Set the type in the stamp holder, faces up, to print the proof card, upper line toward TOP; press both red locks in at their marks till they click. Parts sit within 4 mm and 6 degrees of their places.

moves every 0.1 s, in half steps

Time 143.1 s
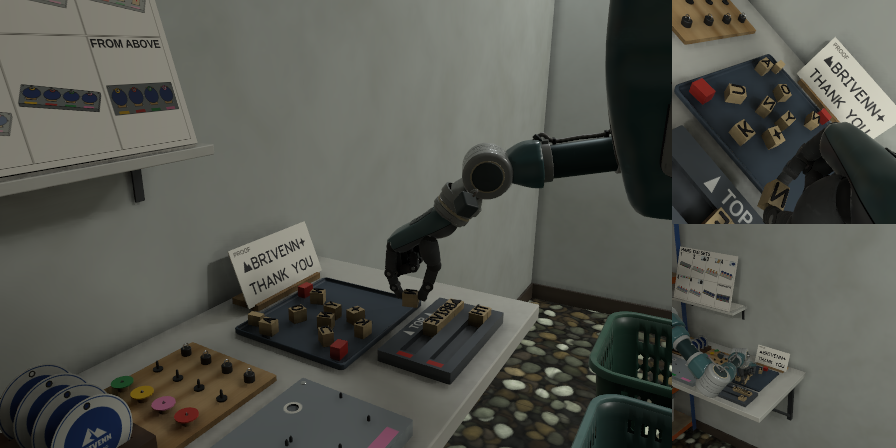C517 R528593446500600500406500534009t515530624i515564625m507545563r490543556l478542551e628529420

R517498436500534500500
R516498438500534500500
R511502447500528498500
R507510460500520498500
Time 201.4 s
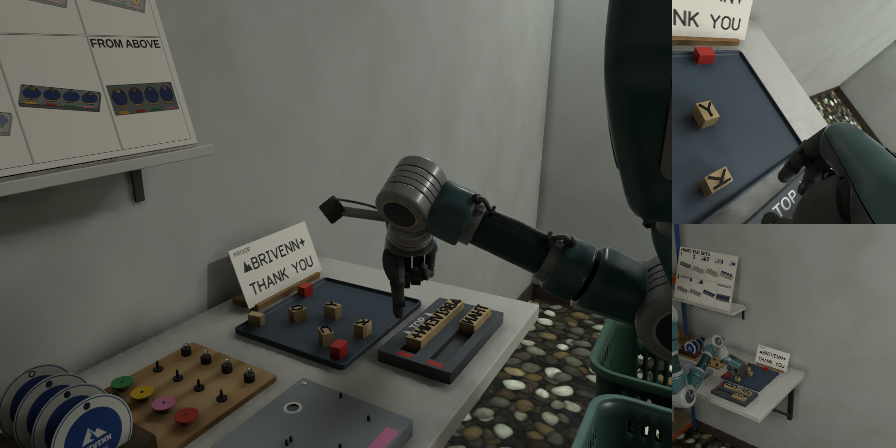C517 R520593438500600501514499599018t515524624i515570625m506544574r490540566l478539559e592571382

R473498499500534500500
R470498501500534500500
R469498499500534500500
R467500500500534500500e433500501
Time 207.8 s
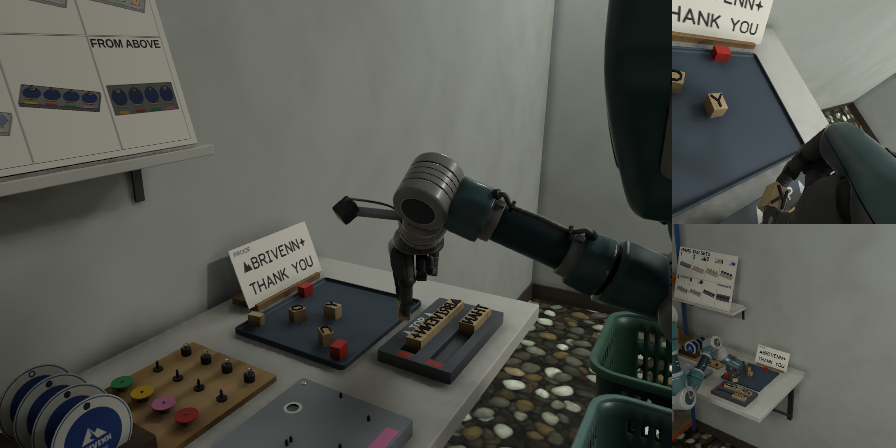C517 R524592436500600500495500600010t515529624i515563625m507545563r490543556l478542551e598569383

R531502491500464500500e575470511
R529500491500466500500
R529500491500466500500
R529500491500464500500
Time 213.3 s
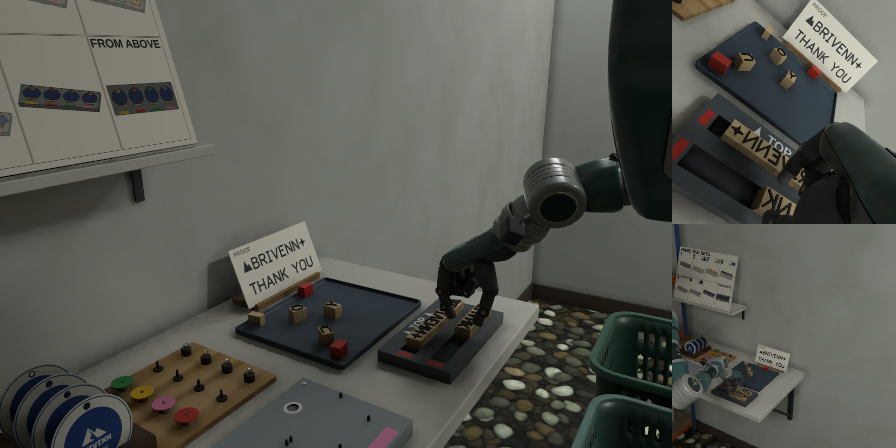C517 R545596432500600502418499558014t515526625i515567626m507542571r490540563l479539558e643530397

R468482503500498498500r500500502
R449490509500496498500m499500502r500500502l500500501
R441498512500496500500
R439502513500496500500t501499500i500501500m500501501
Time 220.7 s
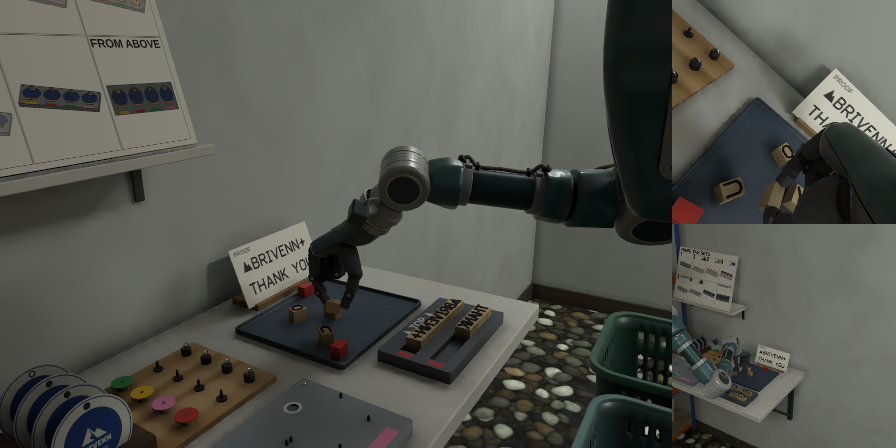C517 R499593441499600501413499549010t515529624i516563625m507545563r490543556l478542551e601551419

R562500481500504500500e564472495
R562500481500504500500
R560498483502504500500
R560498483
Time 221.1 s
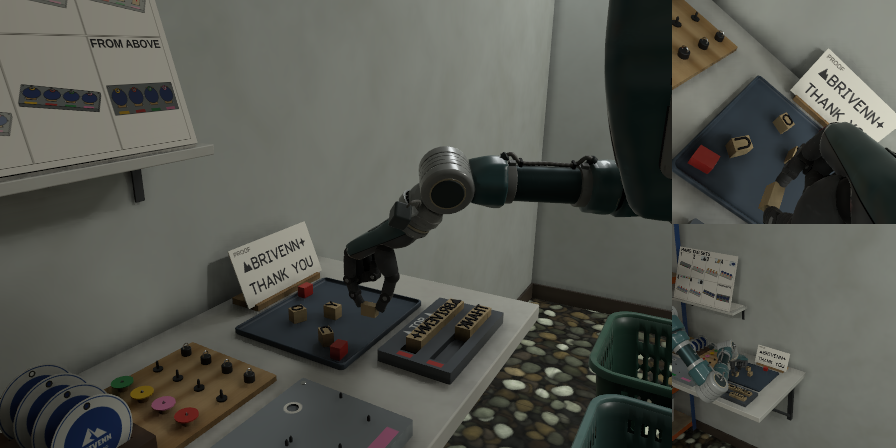C517 R511593438499600501414498552010t515529624i516563625m507545563r490543556l478542551e615545417

R560498483500502500500
R560498483500504500500
R560498483
R562498481500504500500
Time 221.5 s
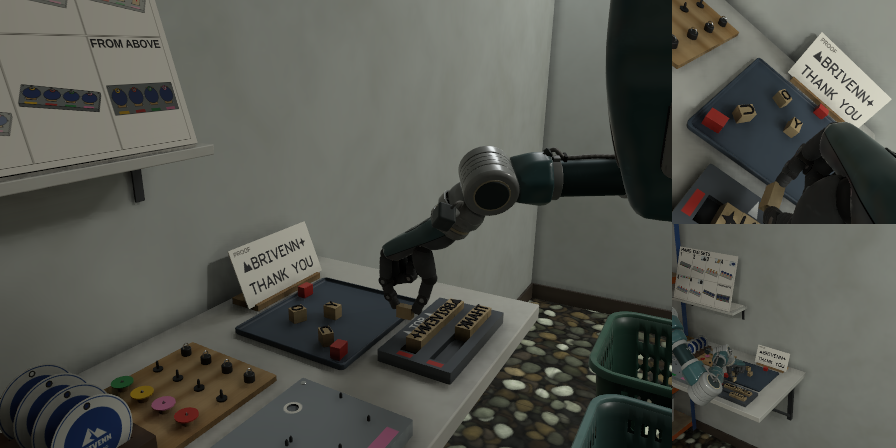C517 R525592434498600501416498554010t515529624i516563625m507545563r490543556l478542551e627538412

R561498479
R563500479500504498500
R562502481
R552506485502502500500
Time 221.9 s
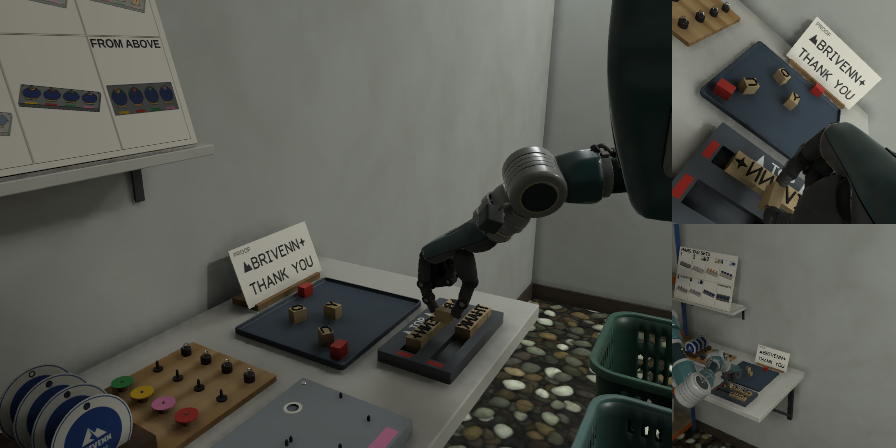C517 R539592430499600501417498556010t515529624i516563625m507545563r490543556l478542551e639532404

R541512489502502500500
R525520492
R509524494
R499518496
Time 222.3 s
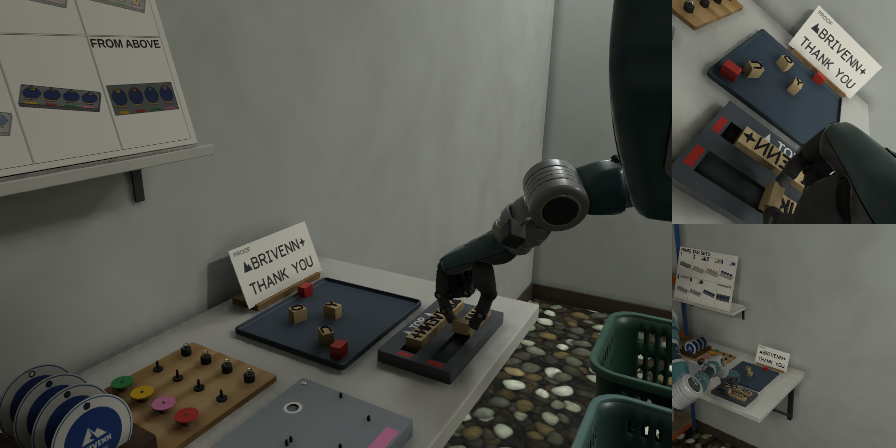C517 R544596429499600502417498556010t515529624i516563625m507545563r490543556l478542551e643530397

R498508498
hold
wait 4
R498500500
hold
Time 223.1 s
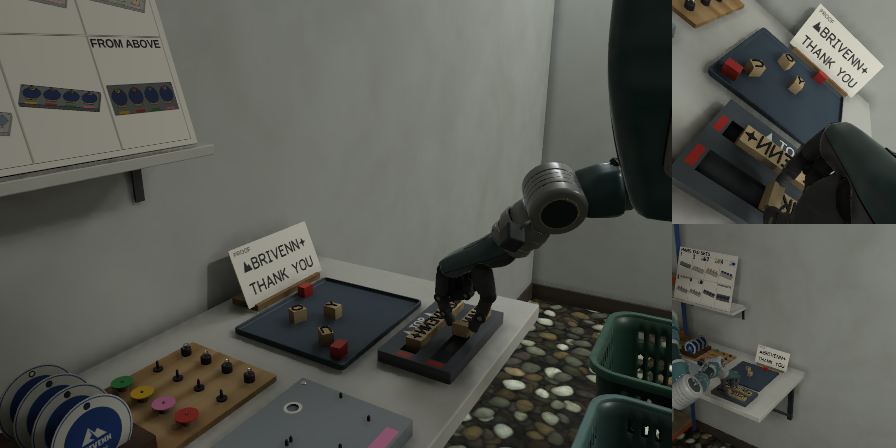C517 R543597429499600502417498556010t515529624i516563625m507545563r490543556l478542551e643531397

hold
R498500498
R498500498500502500500
R497502496502504502500
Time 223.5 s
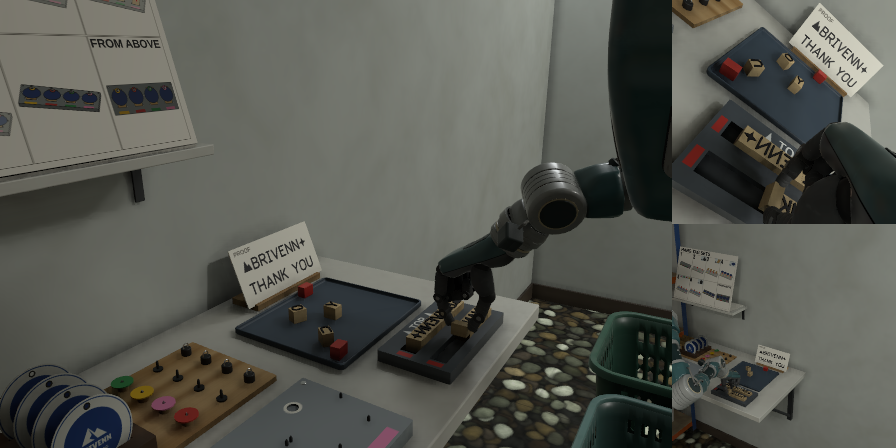C517 R543597429499600502418498557010t515529624i516563625m507545563r490543556l478542551e643531397

R497506496
R497510496
R498510498
R498508498
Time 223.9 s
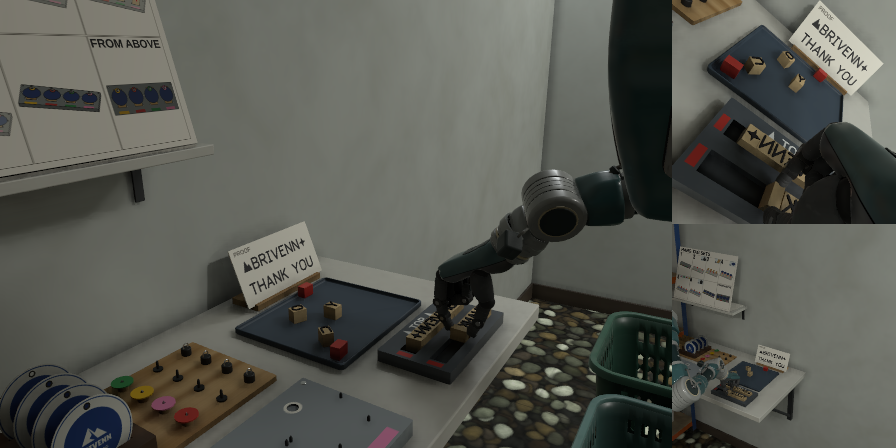C517 R543599429498600503418497558010t515529624i516563625m507545563r490543556l478542551e642533395

R498504498
R500504500
hold
R500502500
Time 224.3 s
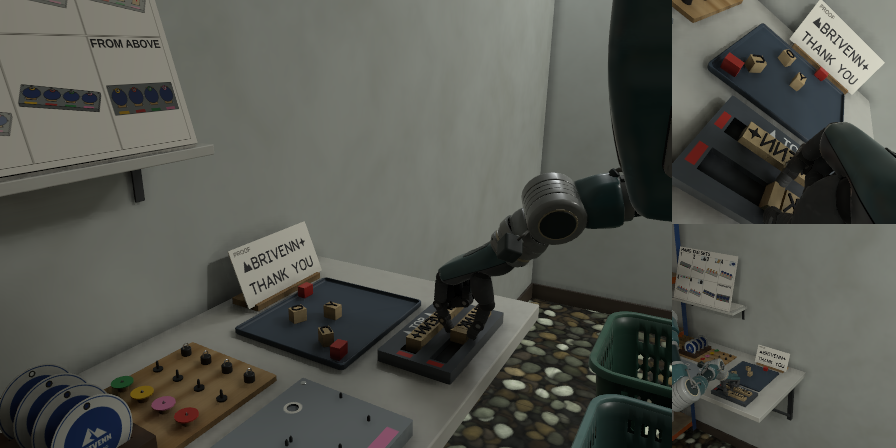C517 R543600429498600503418497558010t515529624i516563625m507545563r490543556l478542551e642533395

R498502500
hold
hold
R500500500
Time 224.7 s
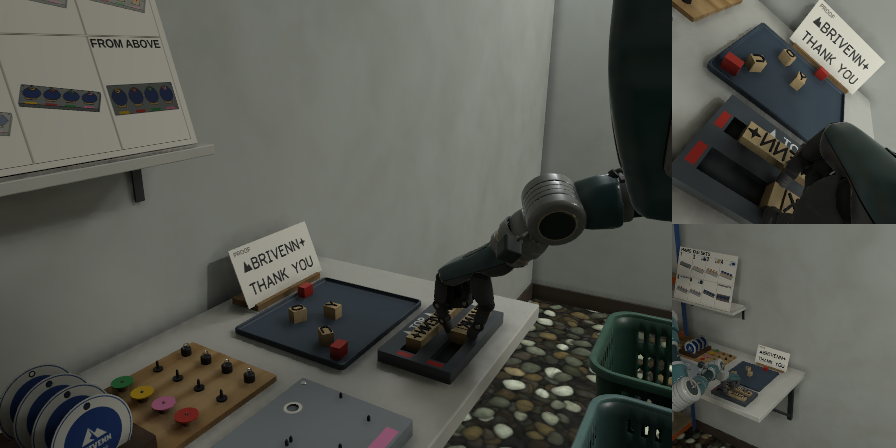C517 R543600429498600503418497558010t515529624i516563625m507545563r490543556l478542551e642533395

hold
hold
hold
R498498500
R500498500
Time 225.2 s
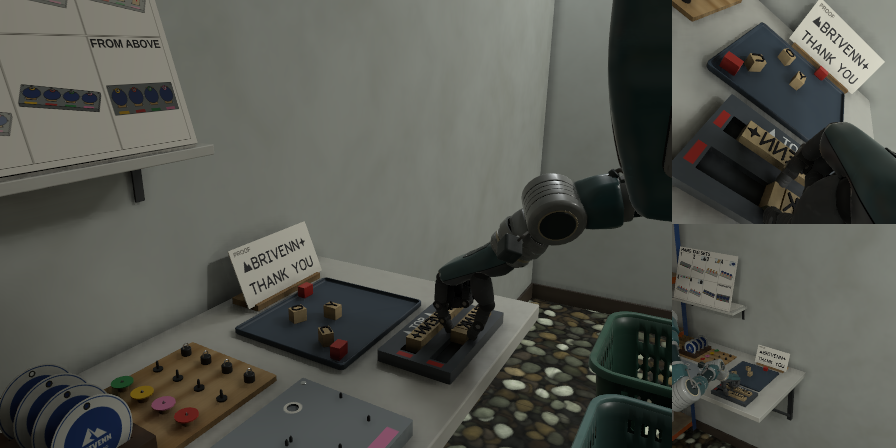C517 R543600429498600503418497558010t515529624i516563625m507545563r490543556l478542551e642533395

hold
hold
hold
Rt501505499i501495499
Rt500501500i500499500
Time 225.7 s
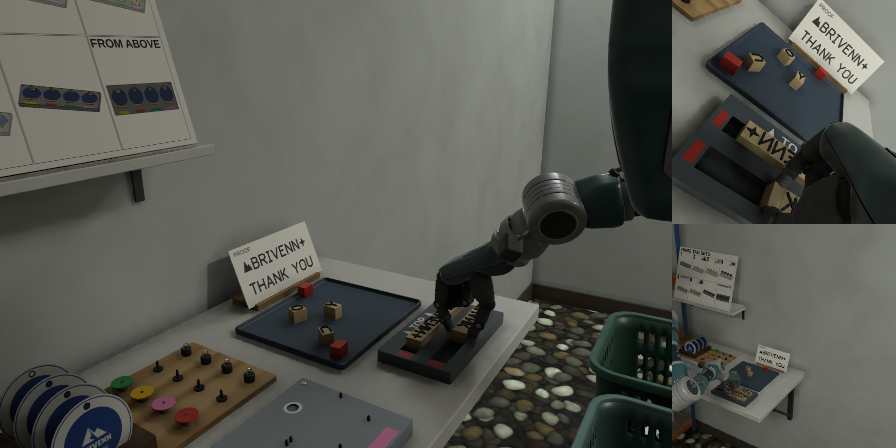C517 R543600430498600503418497558010t515529624i516563625m507545563r490543556l478542551e642533395

Rt500499500i500501500
Rt500498500i500501500
Ri500501500
hold
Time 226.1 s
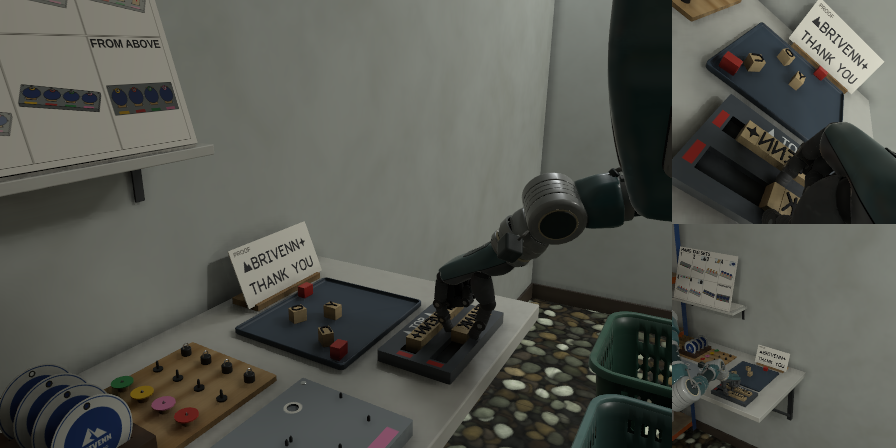C517 R543600430498600503418497558013t515527624i516565626m507545563r490543556l478542551e642533395

hold
Ri500502500m500499504r500498502l500499501
Rm500499506r500498506l500499503
Ri499502500m500500506r500500505l500499504
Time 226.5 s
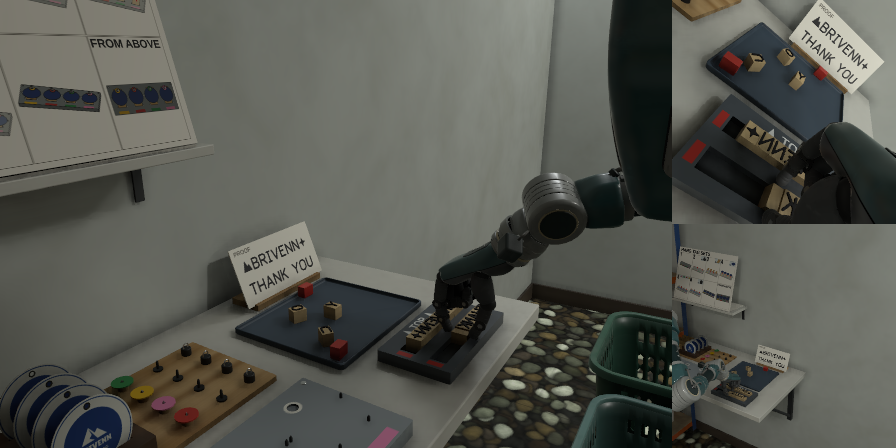C517 R543600430498600503418497558014t515526624i516566626m507544565r490541557l478541552e642533395

Rm500500503r500500503l501497504
R498494498m500500502r500500502l501498503
R497486496m500500502r500500502l501499503
R495478497m500500502r500500502
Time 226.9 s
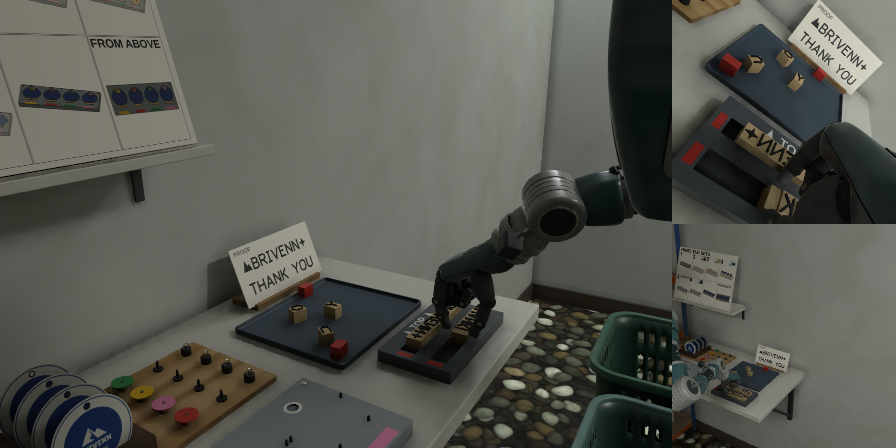C517 R543599430498600503419497558014t515526624i515568626m507544570r490541563l479539557e643533395

R496474499m500500502r500500502l500500502
R489478504m500500502r500500502
R474484513500500498500m500500502l500500501
R459492519t500499500m499500502r500499501e469510546
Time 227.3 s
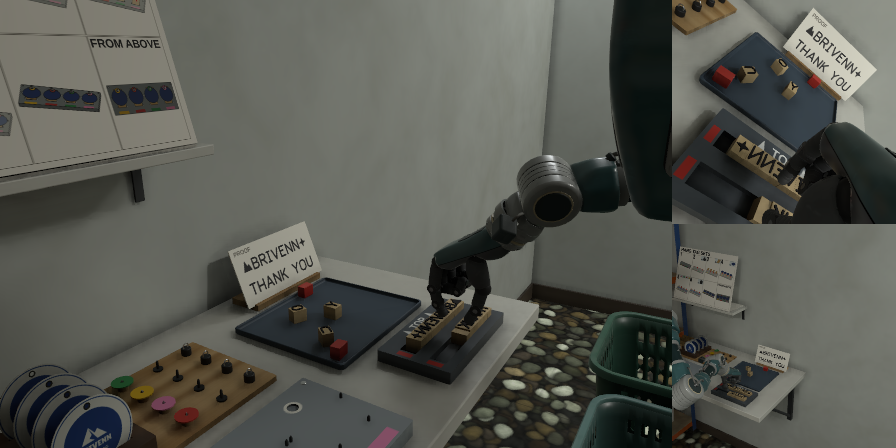C517 R541594431499600503418497558014t515526624i515568626m507543572r490541565l479539559e641532399

R450496525
R446500530i500501499m500500501
R444500530t500499500
R444498528498500500500t500499500i500501500
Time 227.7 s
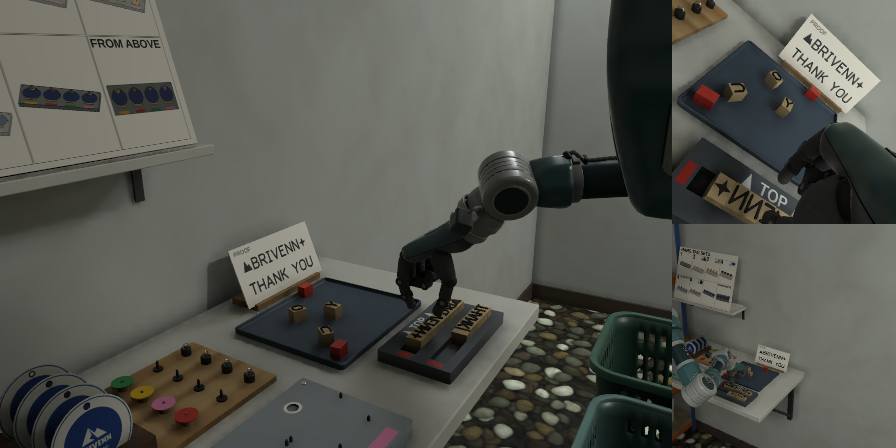C517 R529594437499600503418498558015t515525624i515568625m506543574r490540566l479539559e631537409

R446496526
R444496528t500499500i500501500
R442498530500498500500
R444500530t500498500i500501500
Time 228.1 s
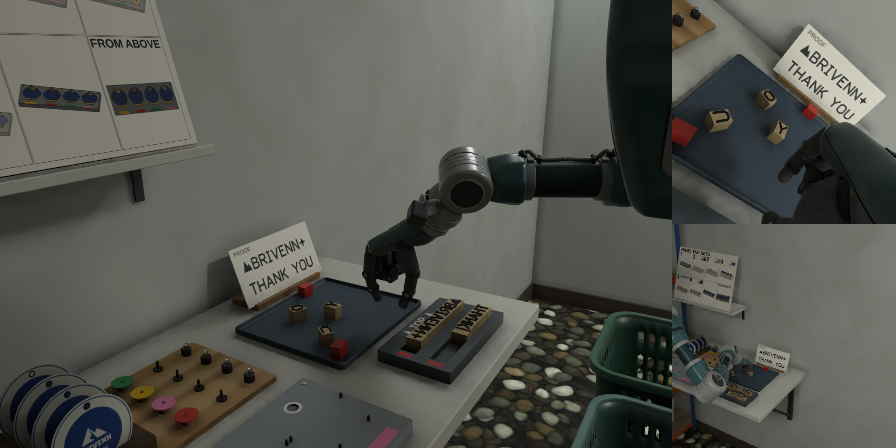C517 R517593444499600501418499557017t515524624i515569625m506543574r490540566l479539559e620542417

R446502528500500498500
R446502526
R444500526
R446498526
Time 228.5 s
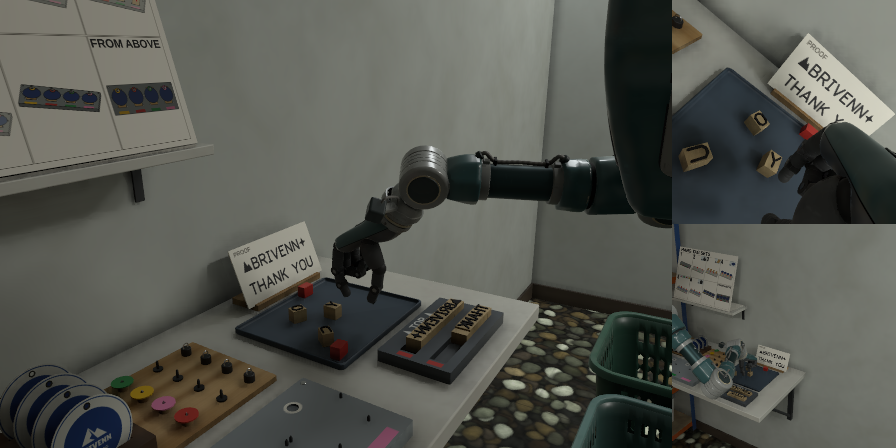C517 R505594450501600501418500557019t515523624i515570625m506543574r490540566l479539559e607546421

R446498526498500500500
R457504522
R473512511
R488514502
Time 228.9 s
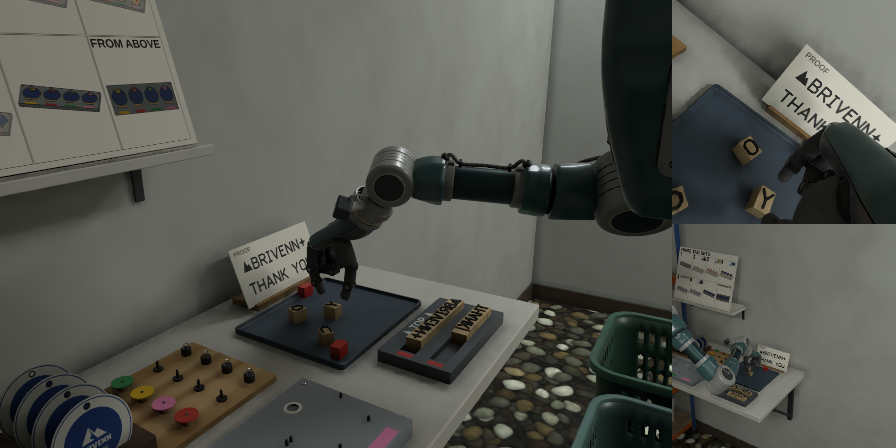C517 R496596455501600500418501557019t515523624i515570625m506543574r490540566l479539559e597549423

hold
hold
hold
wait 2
R504498497
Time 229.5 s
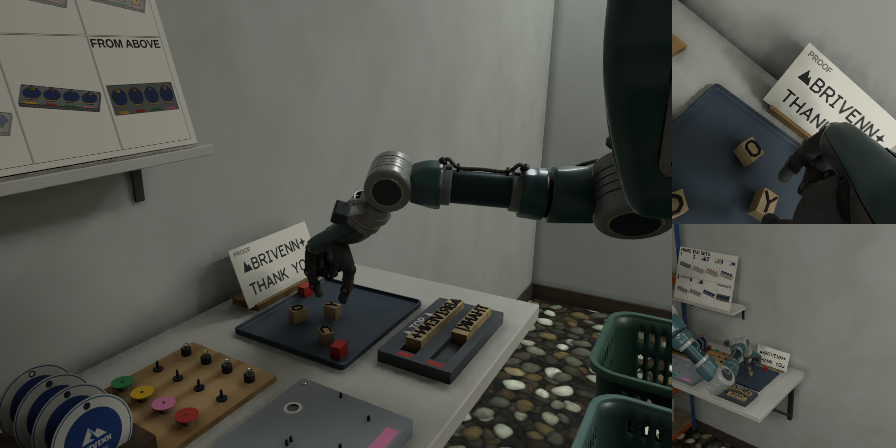C517 R495597455501600500418500557019t515523624i515570625m506543574r490540566l479539559e596550422

hold
hold
hold
R502502498
R502506498
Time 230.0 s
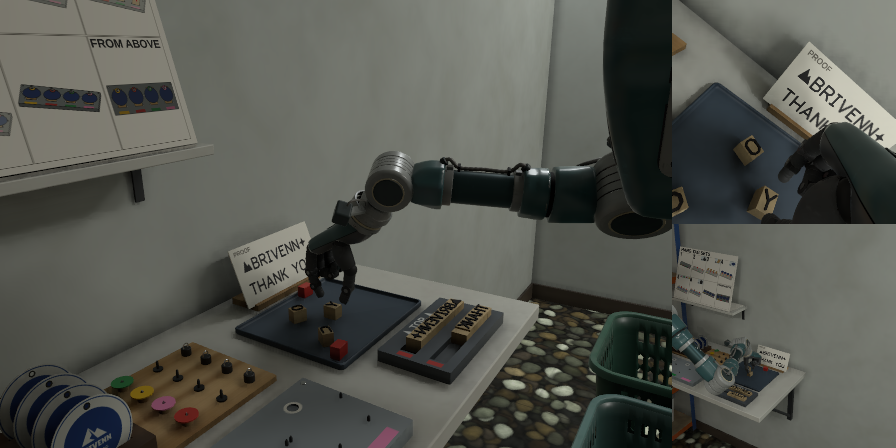C517 R496597455501600500418500557019t515523624i515570625m506543574r490540566l479539559e596549422

R501508496500498502500
R501508496
R502506498
R502506498
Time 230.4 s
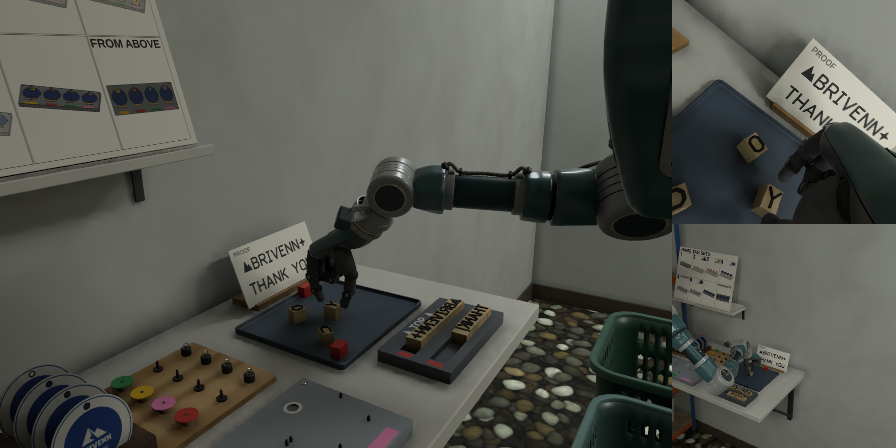C517 R496599455500600500418500557019t515523624i515570625m506543574r490540566l479539559e597550422

R502508498
R502508498
R500506498
R500506498
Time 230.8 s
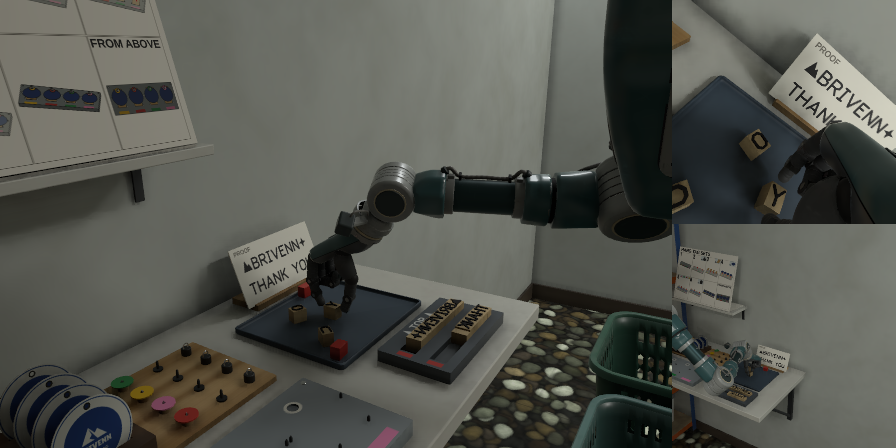C517 R496601455500600500418500557019t515523624i515570625m506543574r490540566l479539559e597550421

hold
hold
hold
Rt501504500i500496500
hold
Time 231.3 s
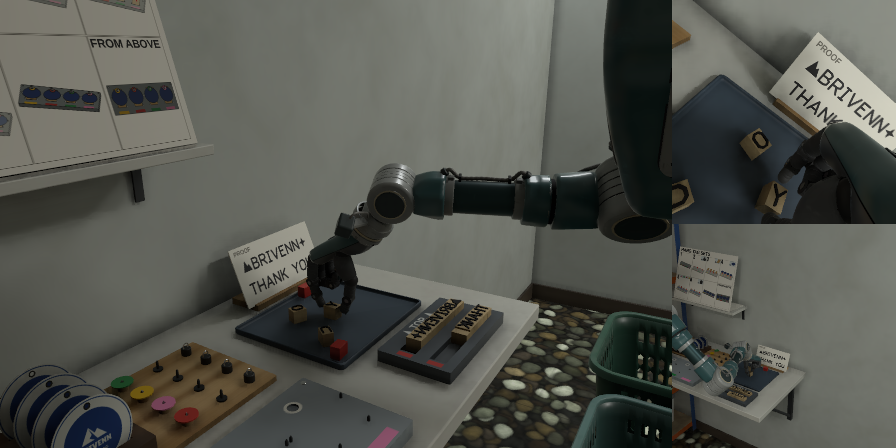C517 R496601455500600500418500557016t515525624i515568625m506543574r490540566l479539559e597550421

Rt500504500i500495500
Rt500504500i500495500
Ri500495500
Rt500499500i500499500
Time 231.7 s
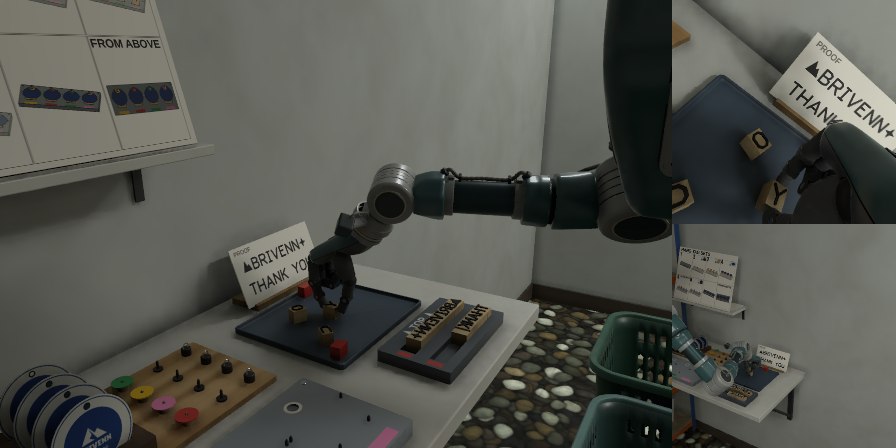C517 R496601455500600500418500557011t515528624i515564626m507543574r490540566l479539559e597550421

Rt500503499i500496498
Rt501508498i501492497m500500497r500500497l501501498
Rt501510498i501491498
Rm500500497r500500497l501501497
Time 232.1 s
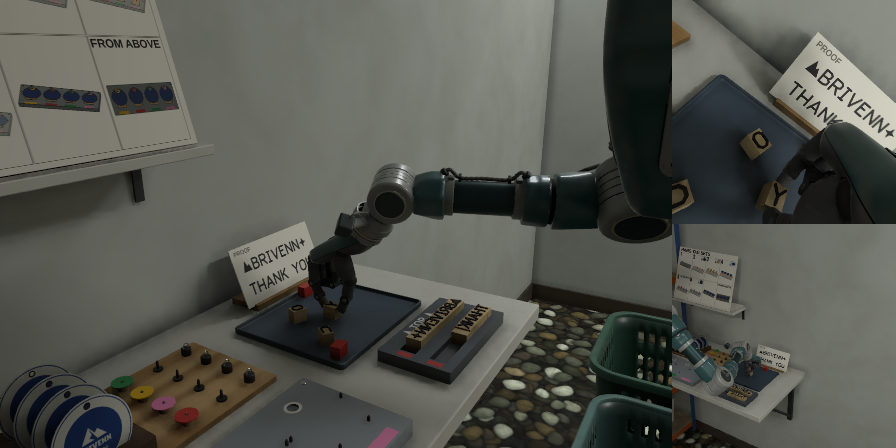C517 R496601455500600500418500557010t515528624i515563625m507543571r490540563l479539557e597550421

Rm500500497r500500497
Rm500500497l500500498
Rt500509498m500500497r500500497l500500498
R501494496
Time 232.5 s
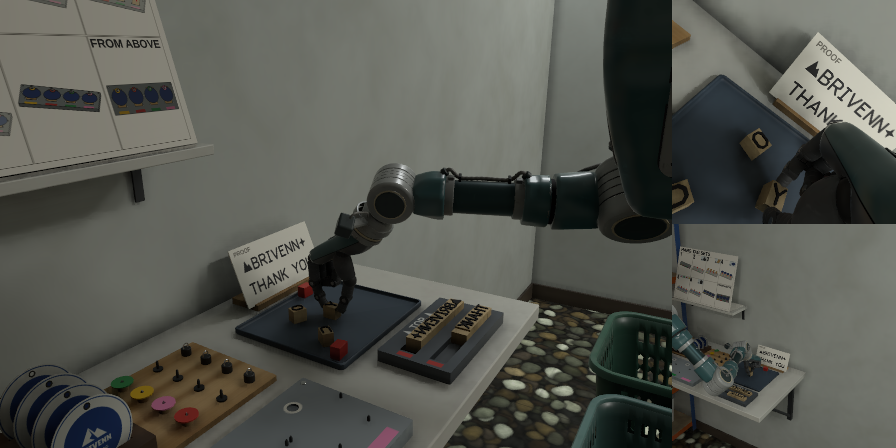C517 R496601455500600500418500557010t515529624i515563625m507544568r490540560l479540554e597550421

R503484495m500500497r500501497l500501498
R504474497
R502470498t501509498i502491497m500500497r500501498l500501498
R501470496
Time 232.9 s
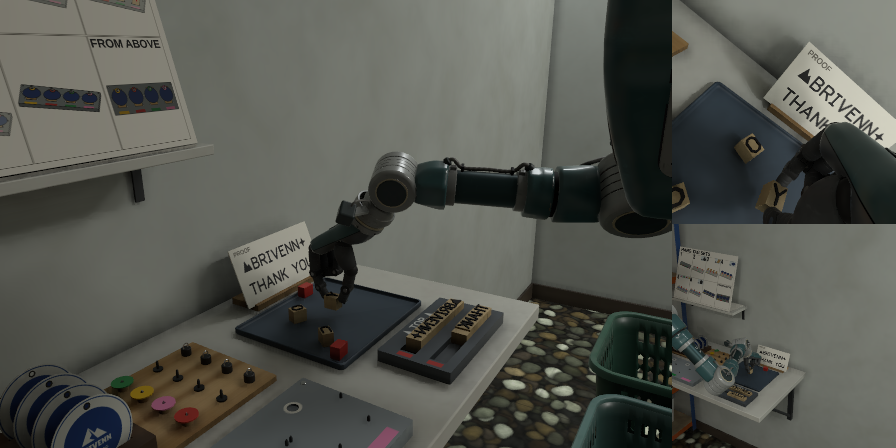C517 R496596455500600500418500557010t515529624i516563625m507544564r490541557l479541552e598549422

R505472493
R514476487m500501499r500501499l500501499
R534484476
R551492467
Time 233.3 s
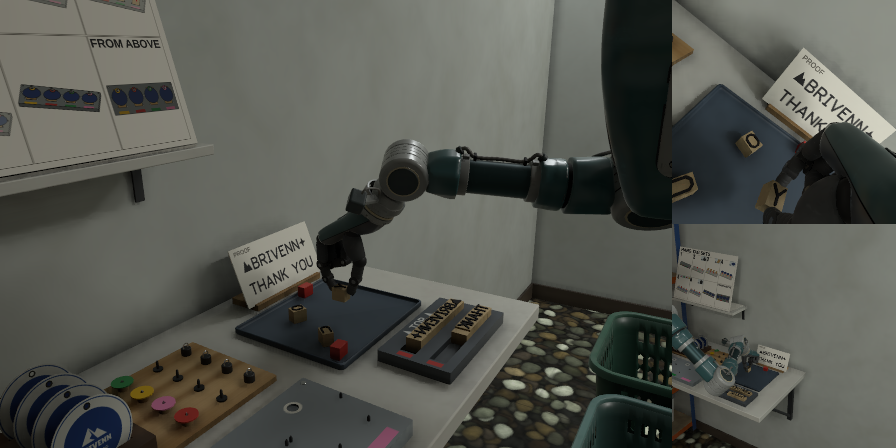C517 R501592452500600500418500557010t515529624i516563625m507545563r490542556l478542551e602547423

R555496464r499501499
R553498464
R553500464
R553502464
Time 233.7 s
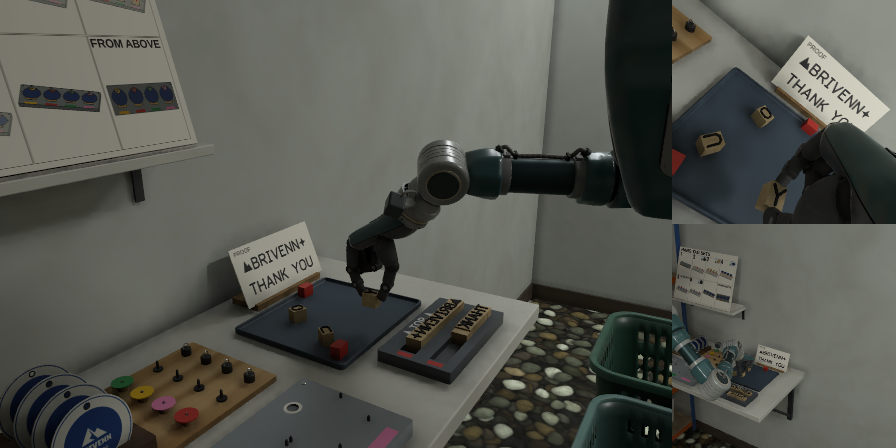C517 R513592444499600500418499557010t515529624i516563625m507545563r490543556l478542551e614543419

R552502461
R552502459
R554500460
R554498462
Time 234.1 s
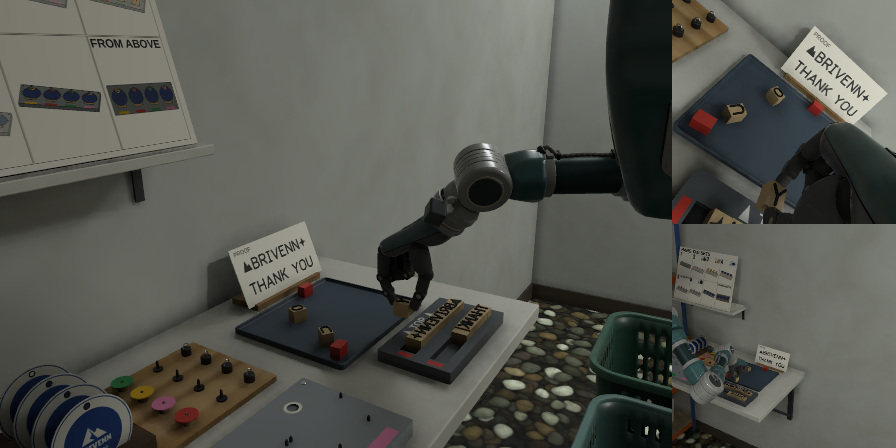C517 R525592436499600500418499557010t515529624i516563625m507545563r490543556l478542551e626539414

R555500464
R555500466
R553498464
R547500467500500500500
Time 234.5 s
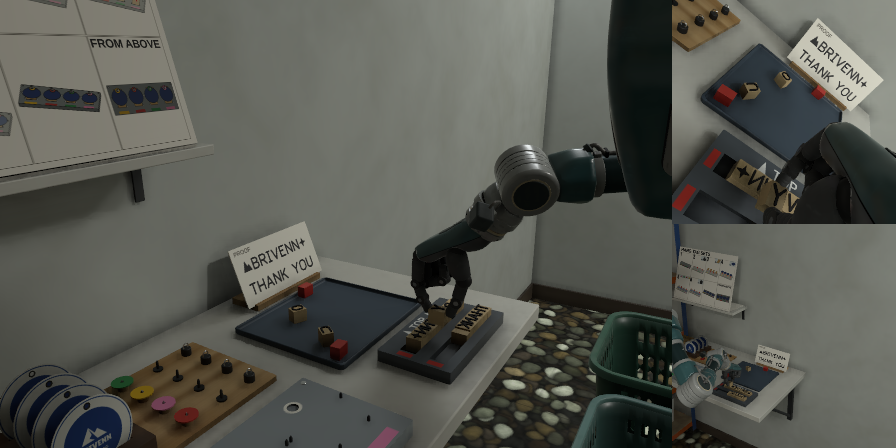C517 R535592430499600500418499557010t515529624i516563625m507545563r490543556l478542551e637533405

R538508471t502510498i500492498r500501500
R525516479
R510524490
R501524496e500502500
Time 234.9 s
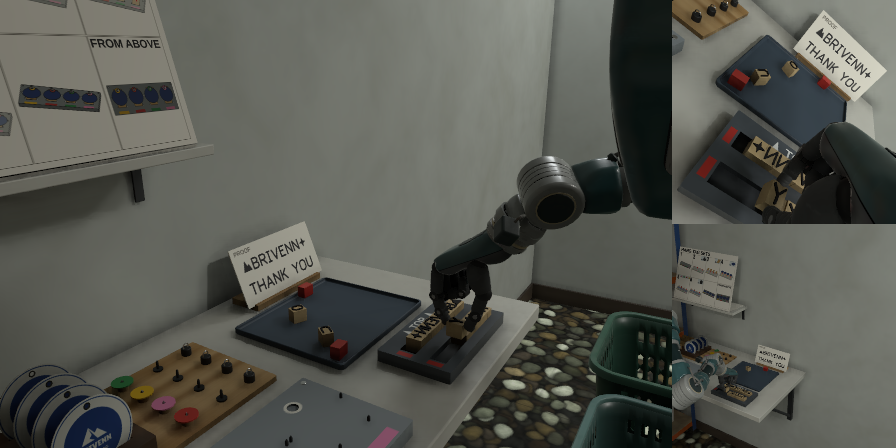C517 R541596426499600500418499557010t516529624i515564625m507545563r490543556l478542551e642532398

R498514498
hold
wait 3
R498500498
R496500501
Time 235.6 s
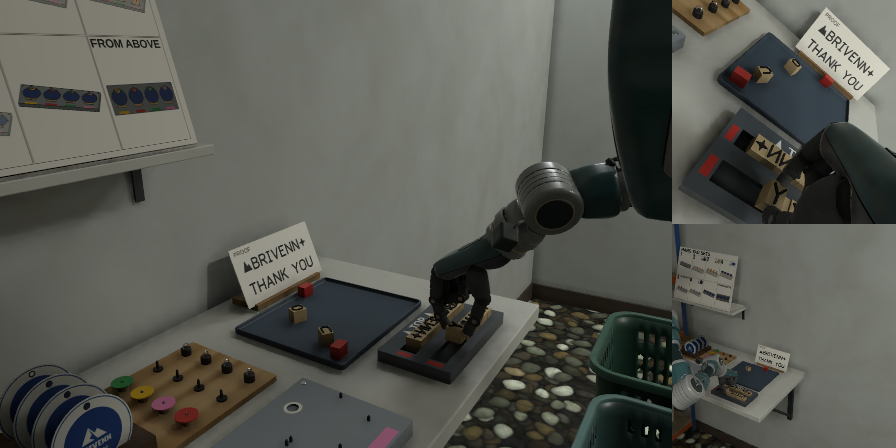C517 R541597426499600500418499557010t516529624i515564625m507545563r490543556l478542551e642532399

hold
Rt500508497i501490497
hold
hold
